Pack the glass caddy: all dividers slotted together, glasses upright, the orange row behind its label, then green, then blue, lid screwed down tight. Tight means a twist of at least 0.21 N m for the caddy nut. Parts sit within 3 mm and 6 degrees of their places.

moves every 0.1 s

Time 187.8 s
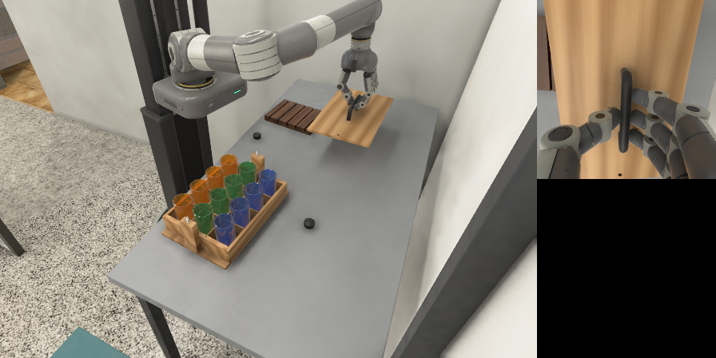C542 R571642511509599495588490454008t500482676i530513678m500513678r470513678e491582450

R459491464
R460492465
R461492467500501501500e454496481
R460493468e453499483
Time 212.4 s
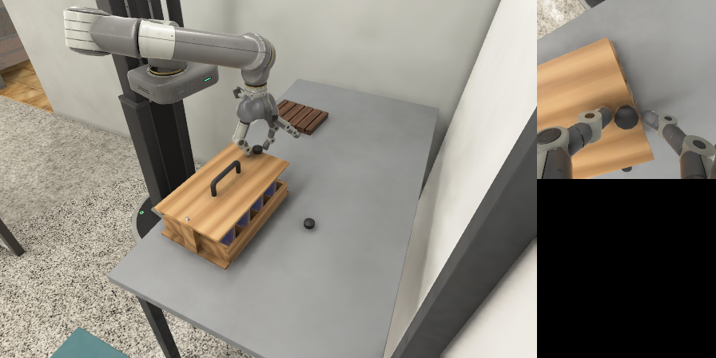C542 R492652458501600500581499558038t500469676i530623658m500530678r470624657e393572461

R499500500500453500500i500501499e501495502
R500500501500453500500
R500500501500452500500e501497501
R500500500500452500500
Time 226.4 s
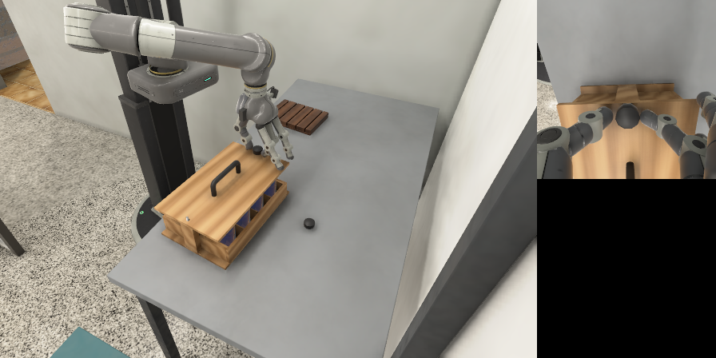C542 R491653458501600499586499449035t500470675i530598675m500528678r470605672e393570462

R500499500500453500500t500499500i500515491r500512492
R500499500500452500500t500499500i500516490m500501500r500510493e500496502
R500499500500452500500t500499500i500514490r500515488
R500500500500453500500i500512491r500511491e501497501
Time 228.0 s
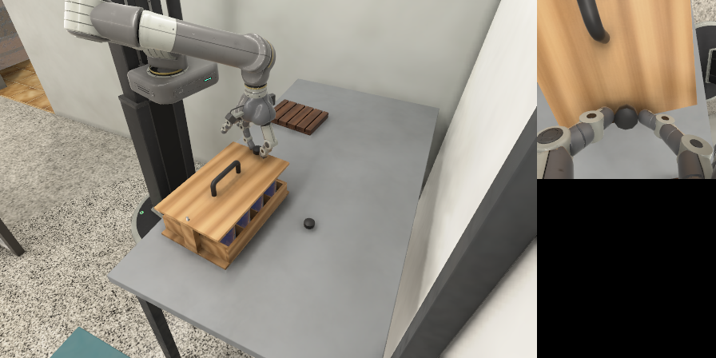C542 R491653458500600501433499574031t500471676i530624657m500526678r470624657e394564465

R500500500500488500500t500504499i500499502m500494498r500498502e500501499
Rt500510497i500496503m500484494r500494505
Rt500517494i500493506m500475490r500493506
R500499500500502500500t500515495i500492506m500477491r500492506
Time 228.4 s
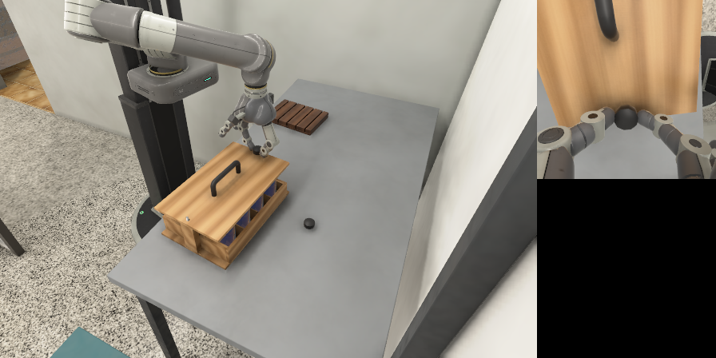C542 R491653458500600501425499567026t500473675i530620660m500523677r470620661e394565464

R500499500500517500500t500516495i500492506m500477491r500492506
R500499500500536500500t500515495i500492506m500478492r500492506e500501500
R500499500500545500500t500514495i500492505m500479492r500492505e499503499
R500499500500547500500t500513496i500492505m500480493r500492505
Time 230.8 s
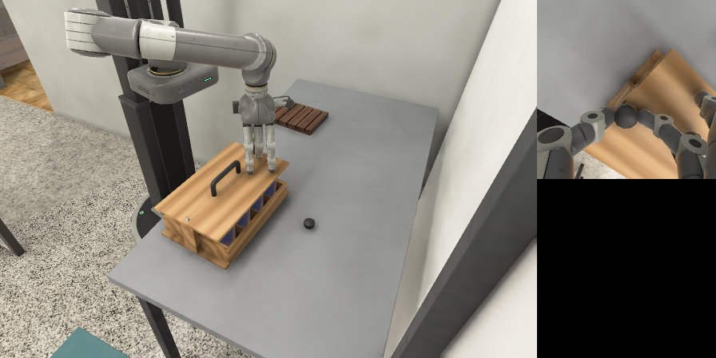C542 R491653457500600499512499401028t500473675i530594676m500524678r470594676e393572461

R500499501500464500500t500497500m500503500
R499500500500454500500t500497500m500503500e500495502
R499500500500452500500t500498500
R499500500500452500500i500511494m500502500r500511494e500496502
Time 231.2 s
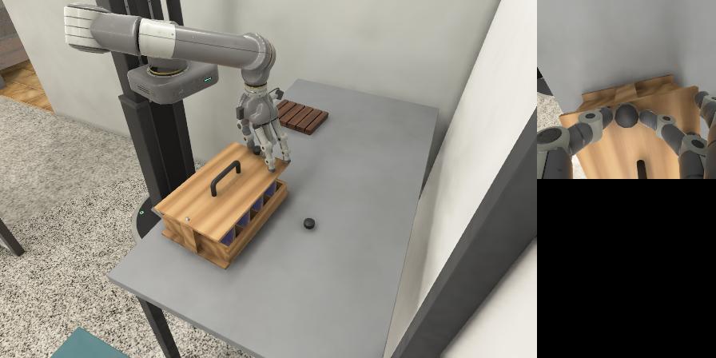C542 R491652458500600499575499434035t500470676i530595676m500528678r470595676e393570462

R500500500500452500500t500499500i500520489m500502500r500520489
R500500500500452500500i500520488r500520488e500497501
R500500500500452500500i500514491r500514491
R500500500500453500500t500499500i500511492r500511492e501497501
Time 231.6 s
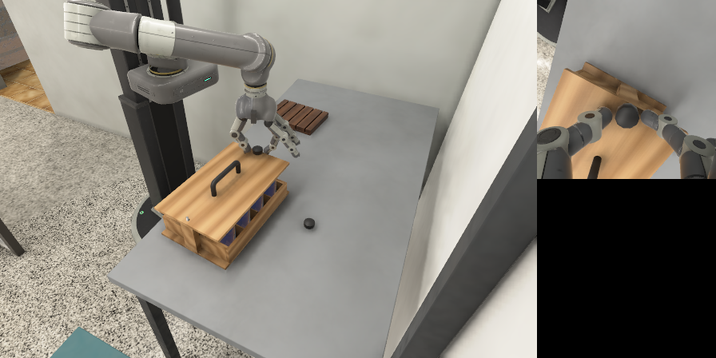C542 R491653458501600500600499502037t500469676i530617663m500529678r470617663e393568463

R500500500500453500500i500508493r500509493
R500500500500453500500i500506495e501496502
R500499500500452500500
R500499500500452500500e501497501
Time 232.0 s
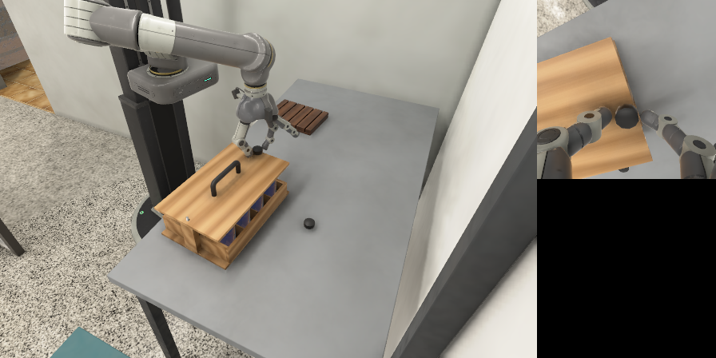C542 R491652458501600501573499568037t500468676i530624657m500529678r470624658e394567464

R500500500500453500500r500501499
R500500500500453500500e501498501
R500500500499453500500
R500500500500452500500e501498501
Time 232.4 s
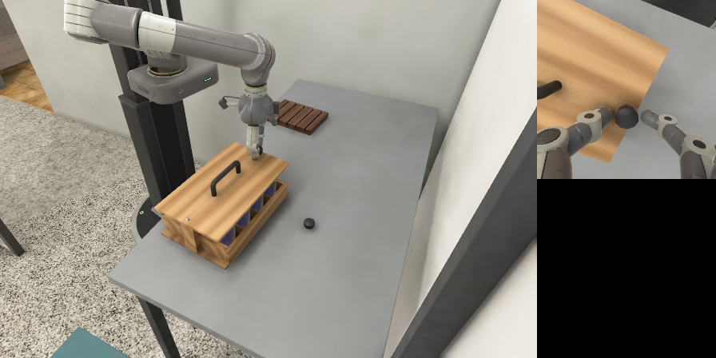C542 R491652458501600501509499600037t500468676i530624657m500529678r470625657e394565464

R500500500500452500500
R501500500500453500500t500503500m500497500e501499500
R500500500500453500500t500504500m500495500
R500500500500454500500t500504500m500495500e501499500
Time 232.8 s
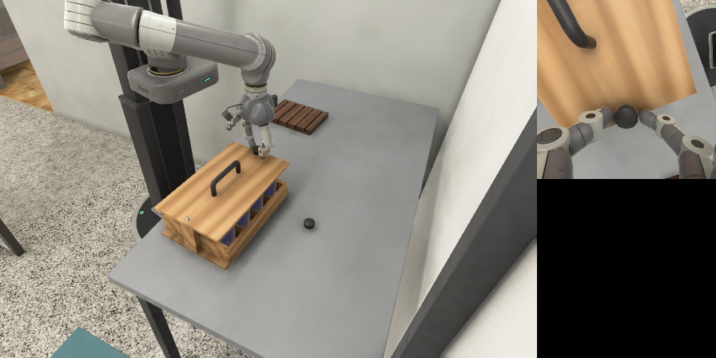C542 R491653458500600501440499580032t500471676i530624657m500526678r470625657e394564465

R500500500500469500500t500504500m500496500
R500500500500488500500t500504499i500499501m500493498r500499501
Rt500510497i500493506m500484494r500493506
Rt500514495m500477491
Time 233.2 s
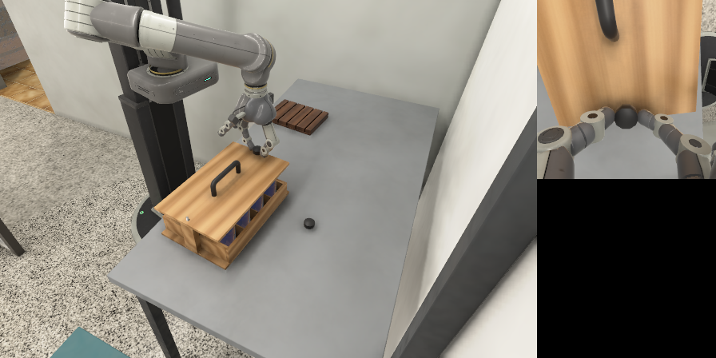C542 R491653458499600501425499567027t500473675i530621660m500524678r470621660e394564465

R500500500500502500500t500513496i500492506m500480493r500492506
R500500500500517500500t500513496i500492506r500492506
R500500500500536500500t500512496i500492506m500482493r500492506e499502499
R500500500500545500500i500492505m500482494r500492505
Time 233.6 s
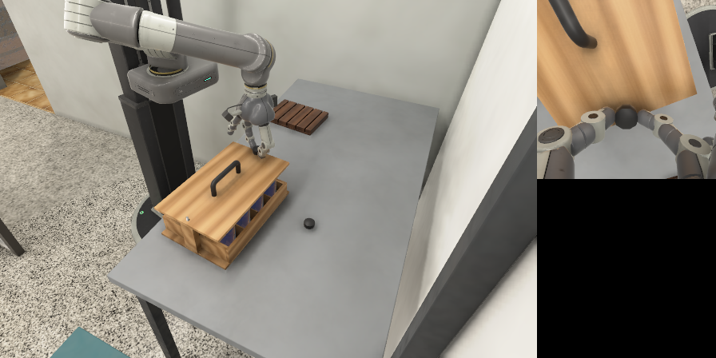C542 R491653458500600501454499589026t500474675i530611667m500523678r470612667e394564464

R500500500500547500500t500511497i500492505r500492505e499503499
R500500500500548500500i500492505m500483494r500492505
R500500500500548500500i500492505r500492505e499505498
R500500500500547500500t500510497i500492504r500492504
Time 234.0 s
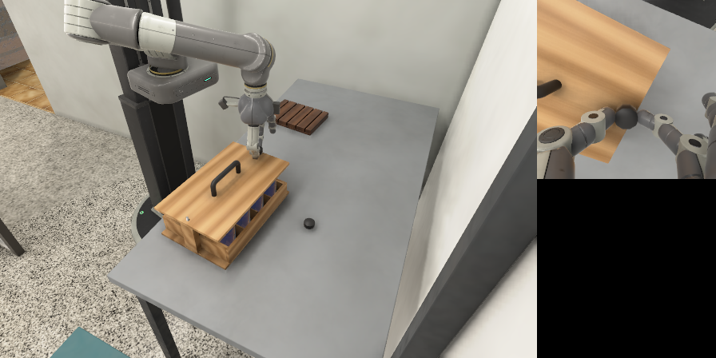C542 R491653458501600501516499599026t500474675i530603673m500523678r470603673e394566464

R500500500500547500500m500484495e500503499
R500500500500547500500t500509497i500496502m500485495r500496502
R500500499500547500500i500497501r500496502e499504498
R500500499500547500500i500497501r500497501
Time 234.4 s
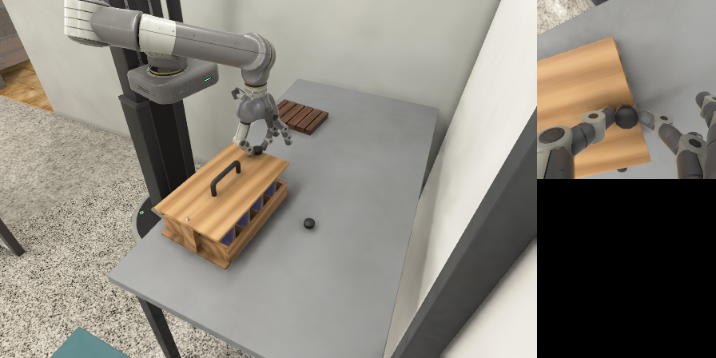C542 R491653458501600500583499556027t500474675i530596676m500524678r470596676e394567463

R500500499500547500500e499504498
R499500499500548500500
R499500499500548500500e498505498
R499500500500547500500
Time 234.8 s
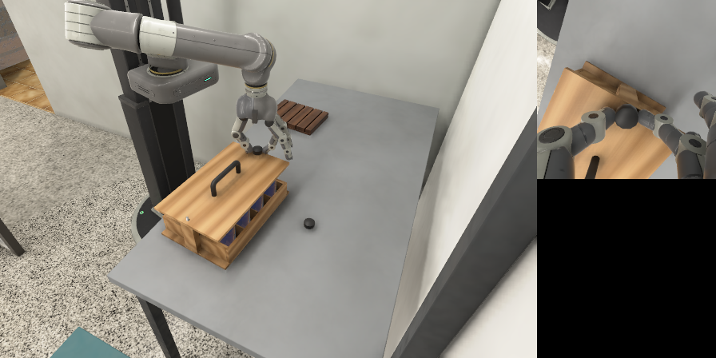C542 R492653458501600499599499486027t500474675i530594676m500524678r470594676e394568463

R499500499500547500500e498505498
R499500499500547500500
R499499500500548500500e498506498
R499499500500548500500
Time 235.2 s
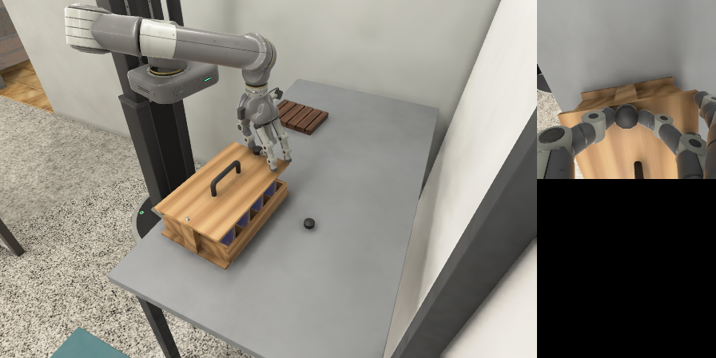C542 R492653458500600499564499423027t500474675i530594676m500524678r470594676e393571462

R498500500500548500500e498506498
R498500500500546500500t500507498m500487496
R498500500500532500500t500503499m500495498
R498500500500513500500t500499500m500501500
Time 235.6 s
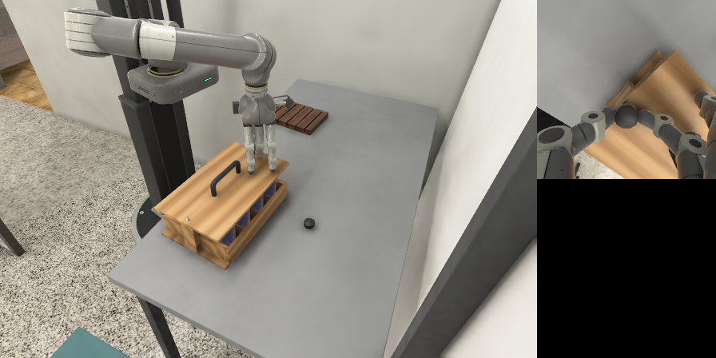C542 R491653458500600499516499401027t500473675i530594676m500524678r470594676e393572461

R499499500500488500500t500498500m500502500e501489504
R499499500500465500500t500497500m500502500
R500499501500454500500t500497500m500503500
R500500501500452500500m500502500e501495503
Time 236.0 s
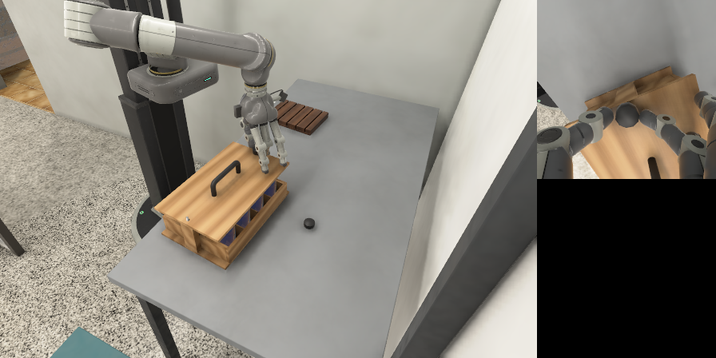C542 R491652458500600499561499421034t500470675i530594676m500528678r470594676e394568463

R500500500500452500500i500507497m500502500r500507497
R500499500500452500500t500499500i500518490r500516491e500497501
R500499500500452500500t500504500i500529481m500495500r500529481
R499501500500453500500m500495500e500498501
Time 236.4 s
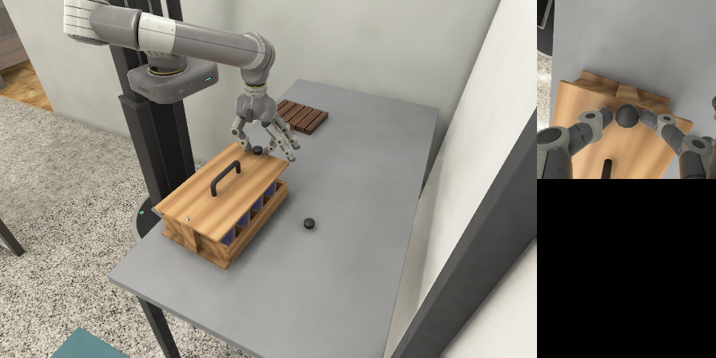C542 R491652458501600499599499483033t500471675i530617663m500527678r470617663e394566464

R500501500500456500500m500495500
R500500500500473500500t500501500i500504497m500496499r500504497
Rt500505498i500496503m500488496r500496503
Rt500511496i500493506m500480492r500493506
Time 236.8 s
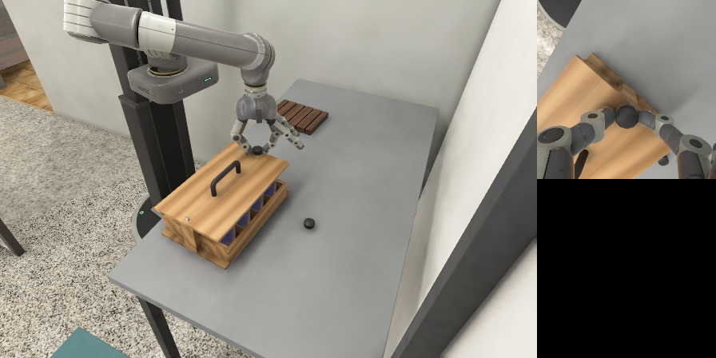C542 R491653458501600500599499516028t500473675i530622659m500525678r470622659e394565464

Rt500512496i500493506m500479492r500493506
R499499500500502500500t500514495i500492506m500476490r500492506
R499499500500511500500t500520492i500492506m500467485r500492506e500503499
R500499500500520500500t500520492i500492506m500466484r500492506
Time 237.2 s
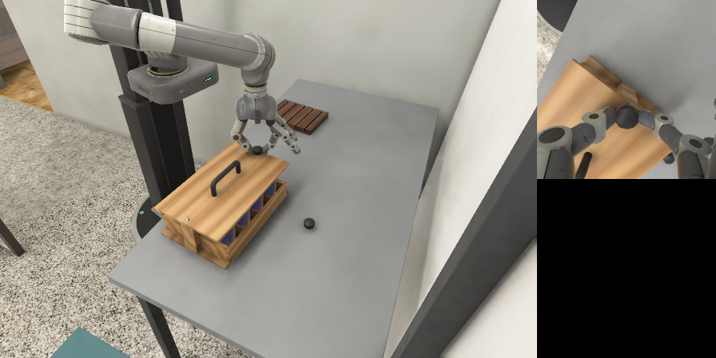C542 R491653458501600500600499505025t500475674i530613667m500524677r470613667e394566464

R500499500500516500500t500522492i500492505m500464484r500492505
Ri500492505r500492505
Ri500494504r500494504
Ri500494503m500464483r500493504
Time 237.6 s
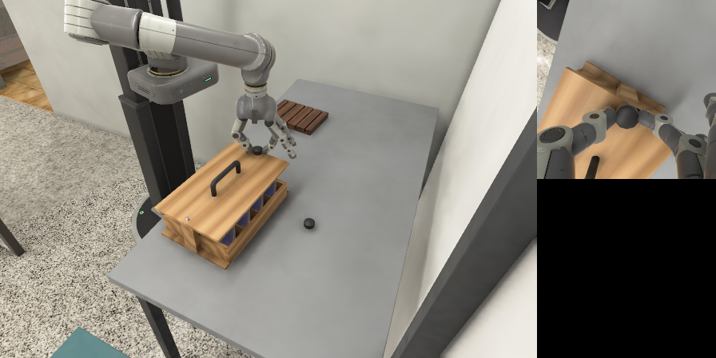C542 R491653458501600500600499495025t500475675i530605672m500524678r470605672e394566464

Ri500496502r500496502
hold
R500499500500507500500i500497501r500498501
R500499500500519500500e499502499
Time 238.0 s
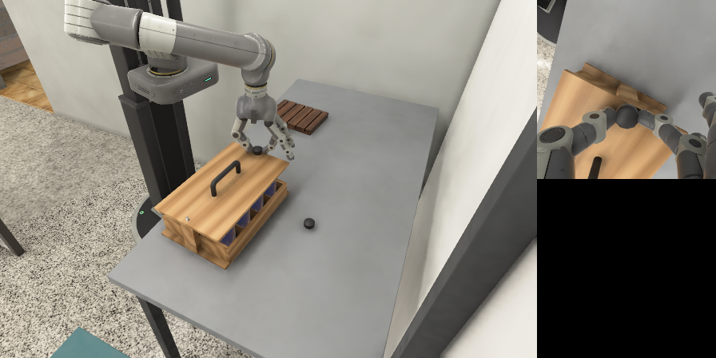C542 R491653458501600500599499487025t500475675i530599675m500524678r470600674e394566464

R500499500500527500500i500496501r500497501
R499499499500530500500i500496501
R500499499500530500500e499502499
R500500500500530500500i500499501r500497501
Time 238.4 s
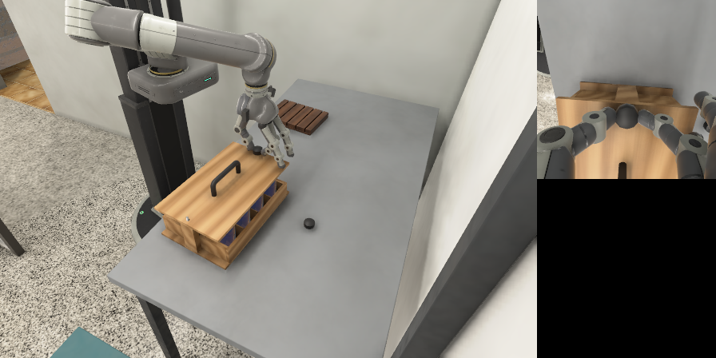C542 R492653458500600499587499451025t500475675i530594676m500524678r470597675e394566464

R500500499500530500500e499504498
R500500499499530500500
R499500500499530500500
R499500500500530499500e498504499
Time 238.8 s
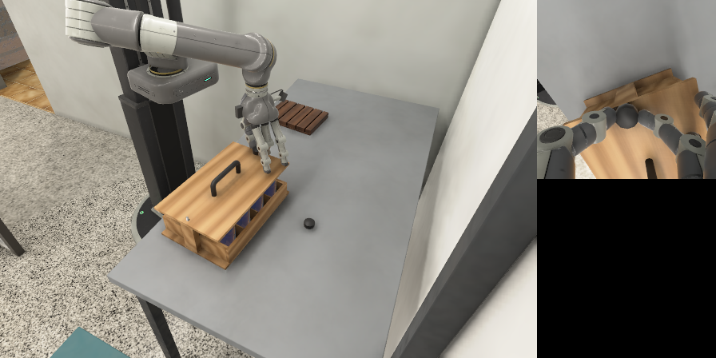C542 R492653458500600499552499415025t500475675i530595676m500524678r470595676e394567463

R499500500500523499500
R498500499500512500500
hold
hold
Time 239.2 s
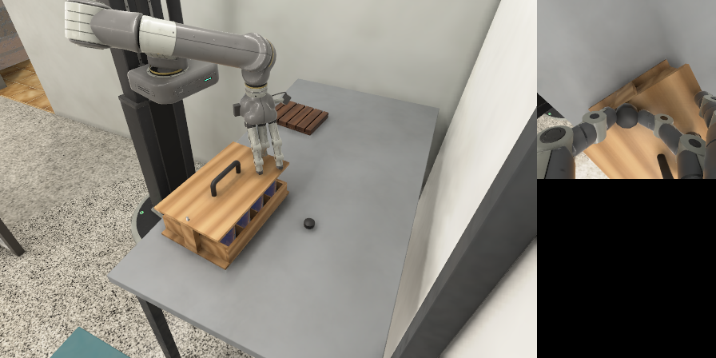C542 R491653458500600499538499408025t500475675i530595676m500524678r470595676e394568463

Rt500516494m500472489
Rt500506498m500490497
Rt500499500m500501500
Rt500498500m500502500
Rt500497500m500503500
Rt500497500m500503500
hold
R501500500i500504498r500504498
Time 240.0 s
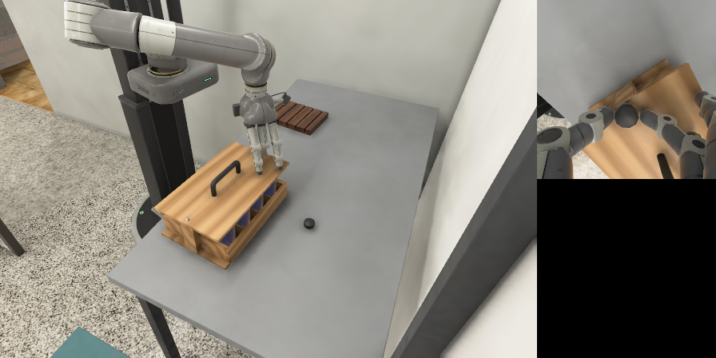C542 R491653458500600499538499407034t500471675i530595676m500528678r470595676e394568463

R501500500500497500500t500498500i500516491r500515492
R500500500500482500500i500517491m500501500r500520489e500500500
R500500500500467500500i500516490r500519488
R500500500500460500500i500515489r500515489e500497501
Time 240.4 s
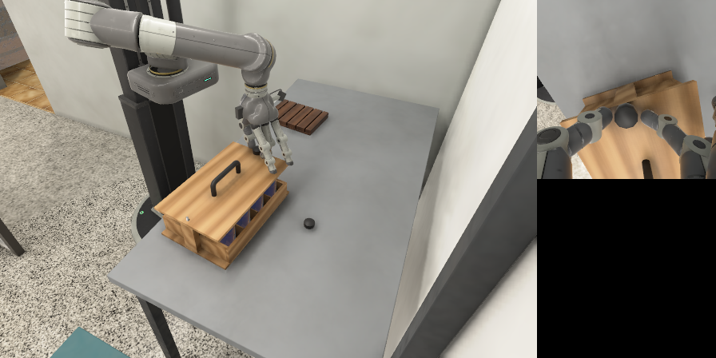C542 R492653458501600499567499426037t500469675i530613666m500529678r470616664e394568463

R500499500500459500500t500503501i500513490m500496500r500511491
R499499500500459500500t500510501m500490500e500498501
R499500500500462500500t500505499i500502498m500491498r500501499
R500500500500476500500t500502500i500501499m500498500r500501499
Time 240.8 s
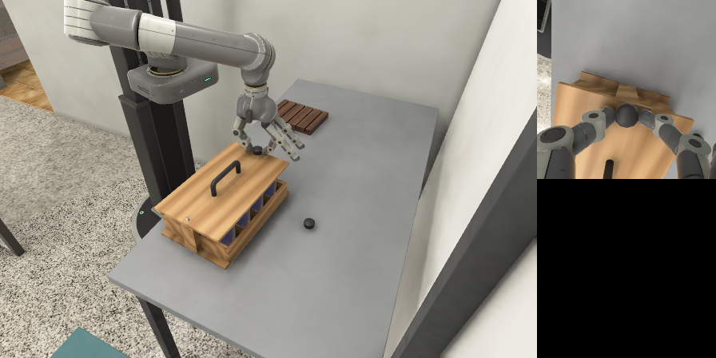C542 R491653458501600499597499475029t500473676i530623658m500525678r470623658e394566464

Rt500509497i500499501m500486495r500498502
R500500501t500518494i500494505m500472489r500493506
Rt500520492m500470487
R500500501500501500500t500516494i500492506m500475490r500492506
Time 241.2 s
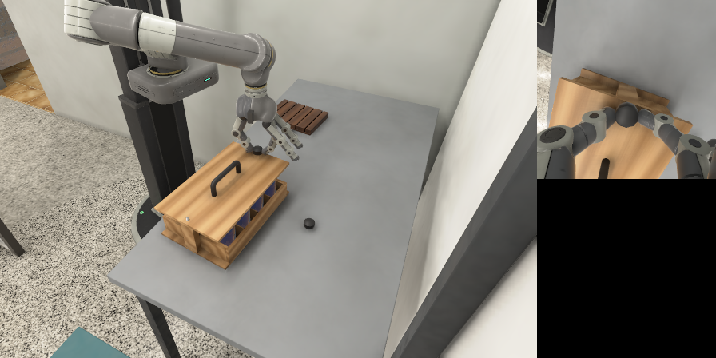C542 R491653458501600500597499477026t500475675i530618662m500524678r470617663e394566464

R500500501500504500500t500518493i500492506m500471488r500492506
R500500501500507500500t500520492i500492506m500467485r500492506
R500500501500506500500t500522491i500492505m500464483r500492505
Rt500523490i500492505m500463482r500492505
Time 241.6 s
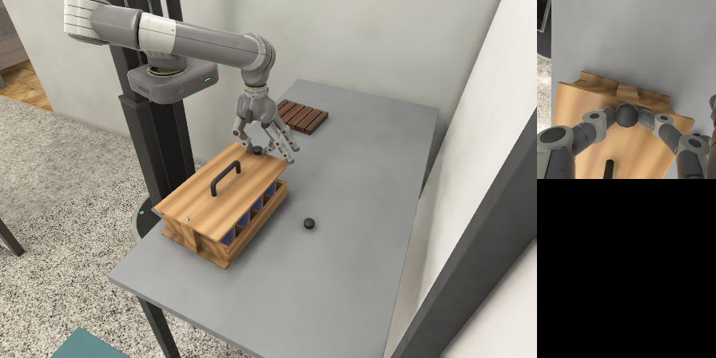C542 R491653458501600499595499470025t500475675i530608669m500524678r470607670e394566464

Ri500492505r500494504
Ri500492505r500494503
R501499501500502500500
R501499501500511500500e500504498
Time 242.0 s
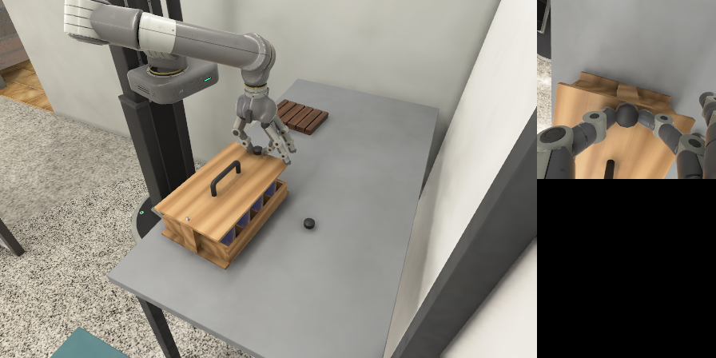C542 R491653458501600499595499467025t500475675i530600675m500524678r470600674e394566464

R500499501500520500500r500496502
R500499501500524500500
R500500500500526500500
R500500500500526500500e499504498
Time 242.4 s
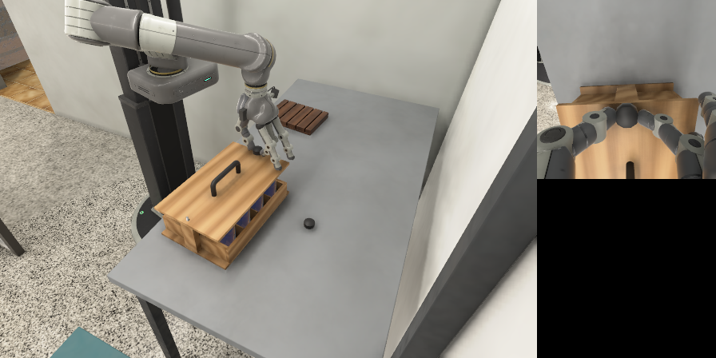C542 R491653458500600499577499436024t500475675i530599675m500523677r470597676e394566464

R500499499500524500500
R501499500500515500500
hold
hold
hold
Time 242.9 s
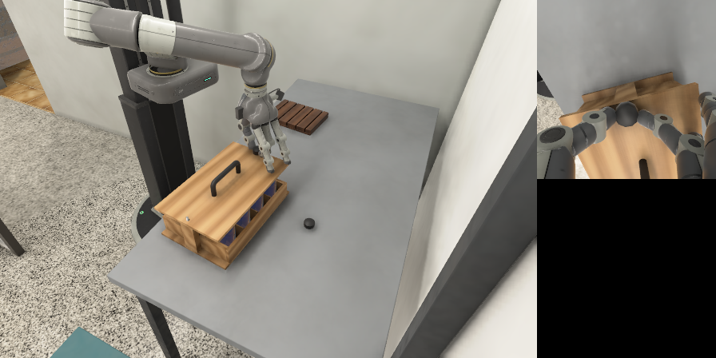C542 R491653457500600499565499424024t500475675i530599675m500523677r470597676e394567463

R501500500500511500500
R501500500500521500500
R501500500500524500500e500503499
R500501500500522500500
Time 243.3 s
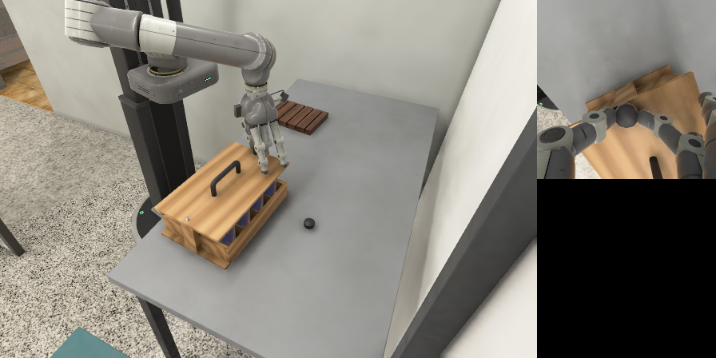C542 R491652458500600499550499414025t500475675i530599675m500523677r470597676e394568463

R500501500500514500500
R501501501500506500500
hold
hold
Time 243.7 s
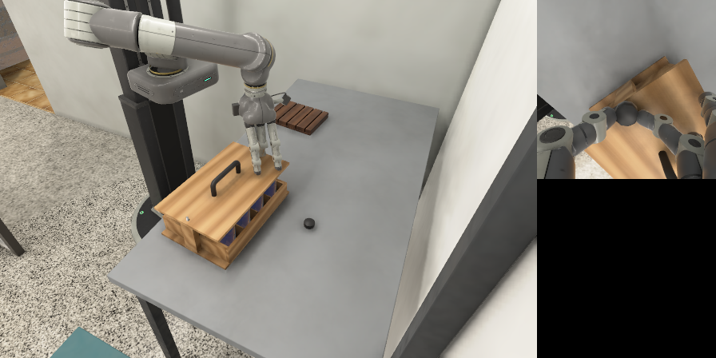C542 R491652457500600499535499406025t500475675i530599675m500523677r470596676e394568463

Rt500518494m500472489r500499500
R502501501t500506498m500490497
R502501502t500499500m500501500r500501500
Rt500498500m500502500r500501500
Rt500497500m500502500
Rt500497500m500502500
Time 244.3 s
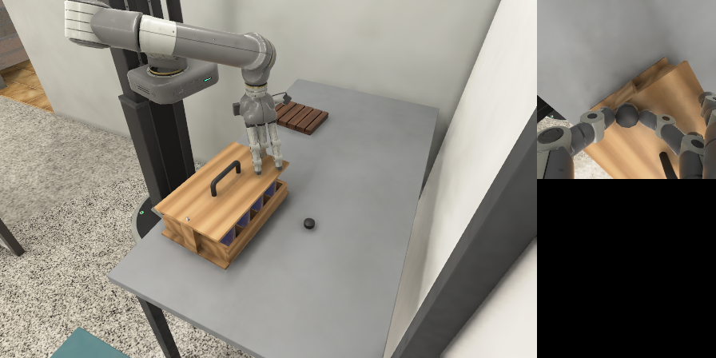C542 R491653458500600499534499406031t500472675i530599675m500527678r470597676e394568463

Rt500497500
Rt500499500
R500500500500496500500
R501500500500479500500e500502499
R501500500500461500500t500501500i500517489m500498500r500520488
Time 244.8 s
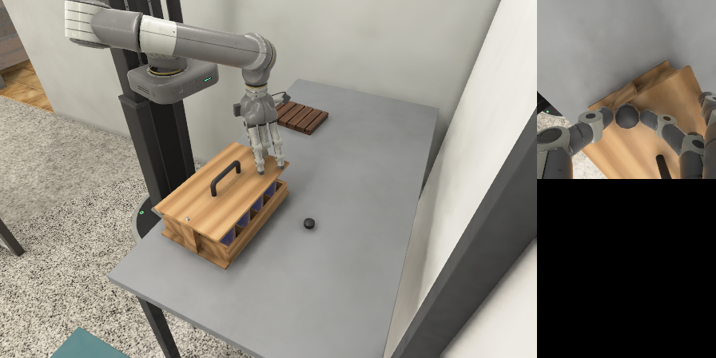C542 R491653458500600499547499412034t500470675i530599675m500528678r470597676e394568463

R500500500500453500500t500504500i500525482m500496500r500528481e500498501
R499499500500451500500i500522484m500496500
R499499500500464500500t500504500m500496500
R500500500500485500500t500499501m500499500
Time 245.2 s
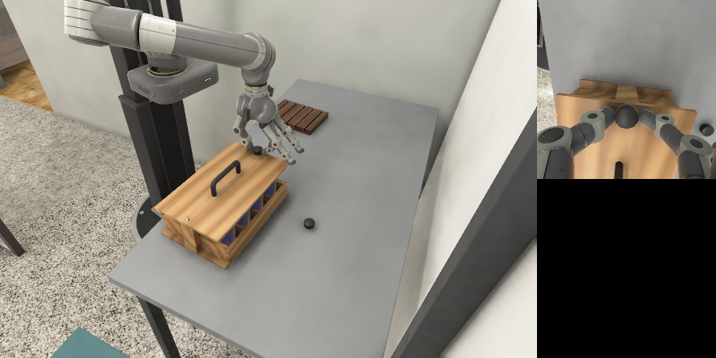C542 R492653458501600499591499459030t500473676i530624657m500526678r470624658e394566464

Rt500508498i500498501m500484495r500499501
Rt500518494i500494505m500471488r500495504
Rt500518493i500493506r500491508
R499500500500506500500t500511496i500492506m500482493r500492506
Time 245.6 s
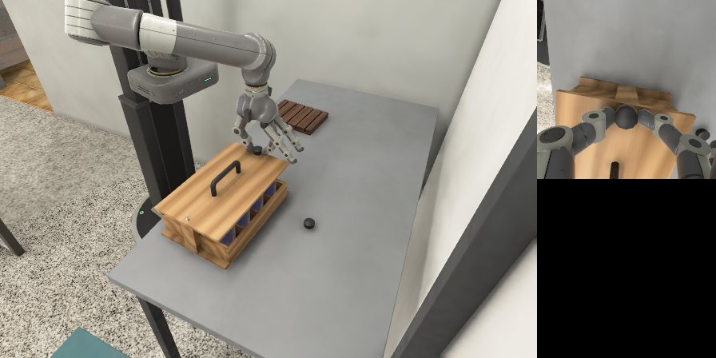C542 R492653458501600499592499461026t500474675i530620661m500524678r470619662e394566464

R499500500500516500500t500509497i500492506m500484495r500492506e499503499
R500500500500523500500i500492506m500484494r500492506
R499500500500525500500t500511496i500492505m500480492r500492505
R499499500500525500500t500513495i500492505m500478491r500492505e499502499
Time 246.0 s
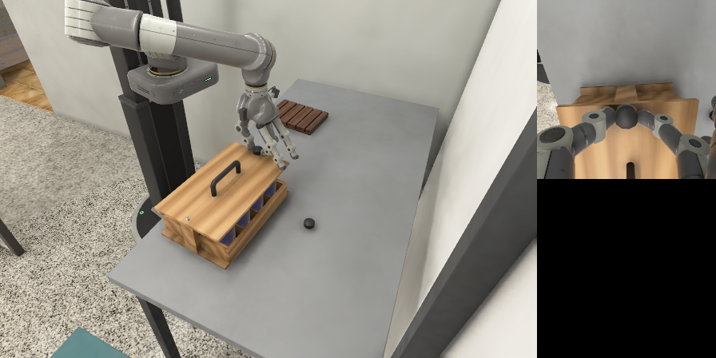C542 R492653458501600499577499436025t500475675i530610669m500523677r470609669e394567464

R500499501500524500500t500514495i500492505m500477491
R499499500500518500500t500517494i500492505m500473489r500494504
R498499499500508500500t500519493m500469487
Rt500521491m500466484r500497502
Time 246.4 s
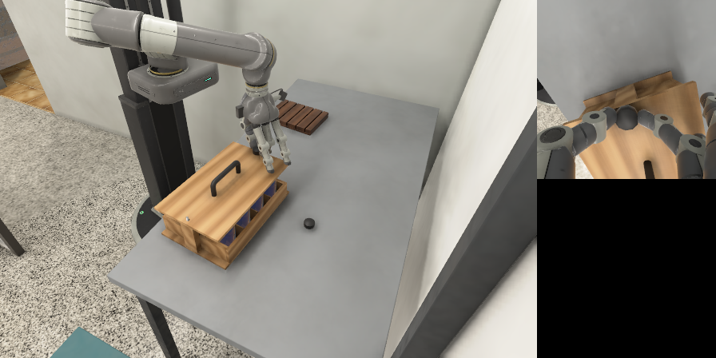C542 R492653458501600499559499419025t500475675i530600674m500523677r470602674e394567463

Ri500499500m500465483r500500499
Rt500520492m500467485
R498500499t500510497m500483494r500501499
Rt500499500i500501500m500500501r500500501
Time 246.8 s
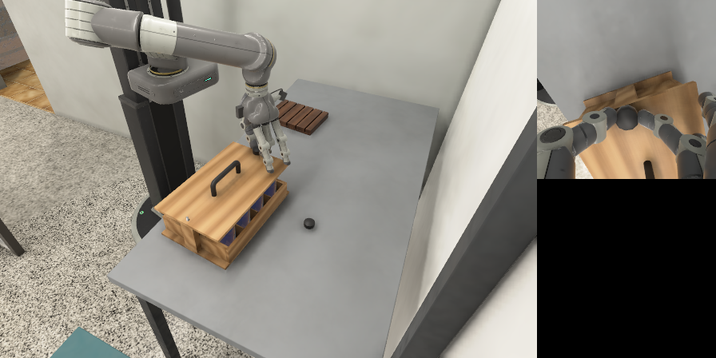C542 R492653458501600499559499419025t500476675i530599675m500524677r470602673e394567463

Rt500498500m500501500
Rt500497500m500502500r500499501
R499501499t500496500m500503499
Rt500492500i500508495m500507499r500507495
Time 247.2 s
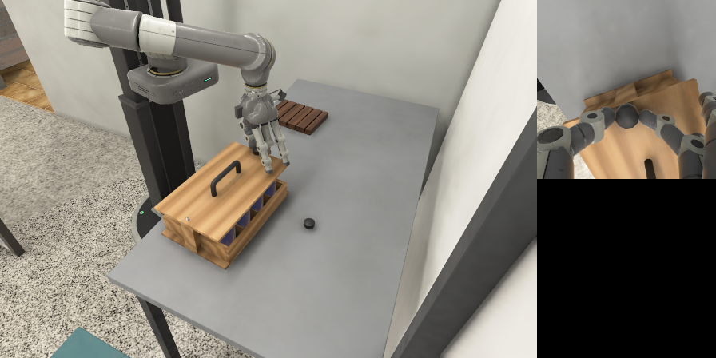C542 R491653458500600499558499419032t500472675i530600675m500527678r470601674e394567463

Ri500513492m500507500r500515490
Ri500514491m500505500r500516489
Rt500497501i500513491r500512491
R500491499i500510492r500509492
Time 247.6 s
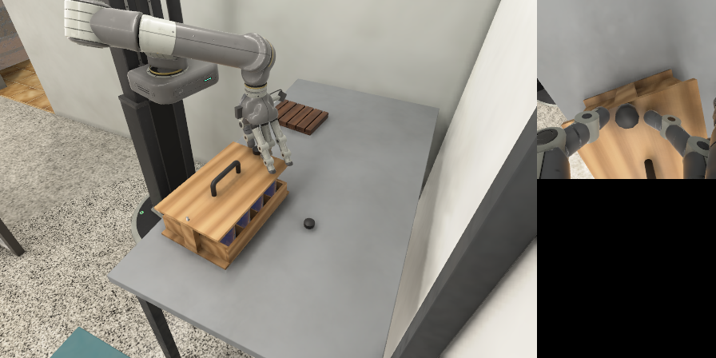C542 R491653458500600499558499419045t500465675i530615665m500534678r470617664e394567463

R500477498500499500500i500508493r500507494e499490505
R506472490500497500500i500506495e505489504
R515478479500494500500i500504496e516492501
R525490469500493500500r500501499e526500497
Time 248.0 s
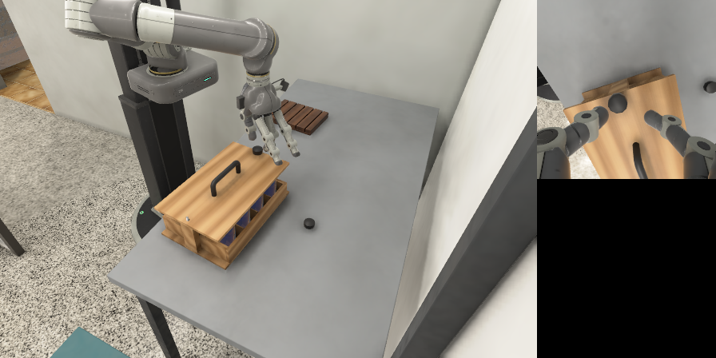C542 R493644455501600499561498421046t500464676i530623658m500534678r470624658e396563465

R532500462499494500500i500501499e534507494
R534506460499494500500e538511494
R532509460499494499500e538514494
R530515460499494499500e536518495
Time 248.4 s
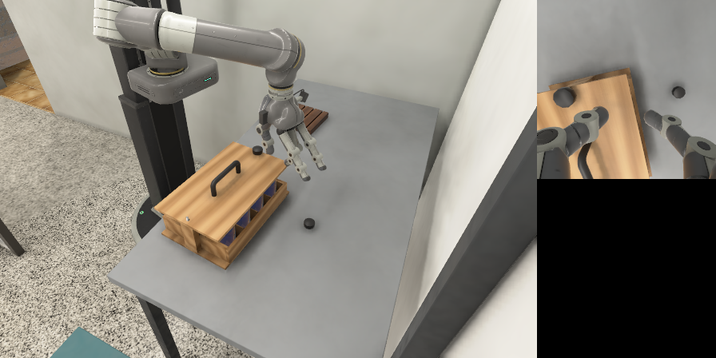C542 R509645436501600499570499428046t500464676i530625657m500534678r470625657e413568462

R528521460498494499500e536522495
R527530463498494499500e534527495
R526536468498494499500e533528497
R523541473498494499500e530531498
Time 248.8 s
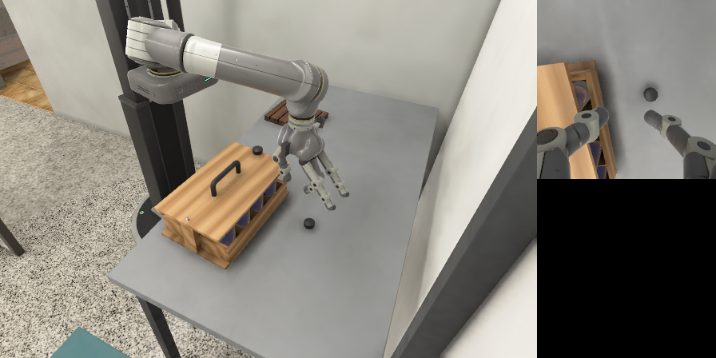C542 R520656420501600499576498435046t500464676i530625657m500534678r470625657e430579460

R520543478498494498500e526532498
R515539483498494498500e518528499
R510530489498496499500e513521500
R505518494e505512500
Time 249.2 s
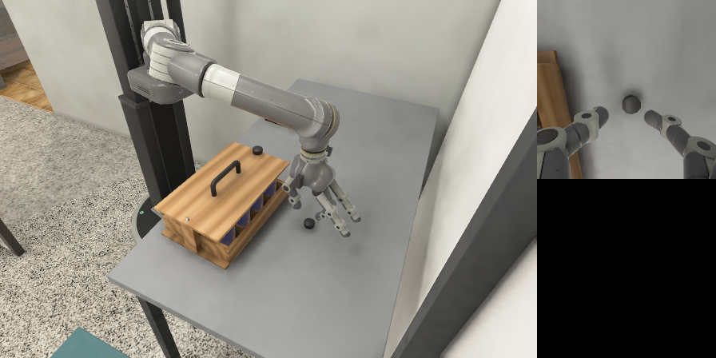C542 R527673413502600498581497441046t500464676i530625657m500534678r470625657e440591461

Re501505499
hold
hold
R501501500500499500500
